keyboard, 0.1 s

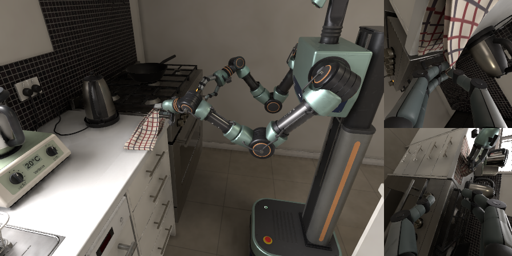R 57 431 1154, -74 51 -43, -44 -86 -25, 52, tips 0 -35 146, 12 34 147, -12 34 147. L -162 447 976, -64 42 64, -75 -52 -41, 0, tips 0 6 146, 12 -3 148, -12 -5 147. Camera 1432, -1 49 87, 100 2 0

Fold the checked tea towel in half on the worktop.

-
